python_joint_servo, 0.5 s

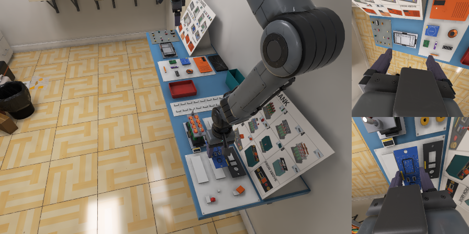R joints -25 66 -60 98 -3 -30 10, 30 -395 907, 0 0 -100, 94 -35 0, 48. L joints -24 29 -12 125 5 -90 -8, 324 329 1114, 20 29 -93, -41 -84 -35, 94. Torso joints 756. Base. Camera -364 -709 1622, 37 57 -73, 83 -55 0
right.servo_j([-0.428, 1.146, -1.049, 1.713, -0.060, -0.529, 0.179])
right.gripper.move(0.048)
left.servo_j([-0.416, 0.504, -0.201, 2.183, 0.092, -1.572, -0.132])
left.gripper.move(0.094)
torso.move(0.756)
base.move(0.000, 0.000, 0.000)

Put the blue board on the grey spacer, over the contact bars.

right.servo_j([-0.432, 1.137, -1.042, 2.012, -0.077, -0.832, 0.200])
right.gripper.move(0.038)
left.servo_j([-0.415, 0.505, -0.202, 2.183, 0.093, -1.573, -0.132])
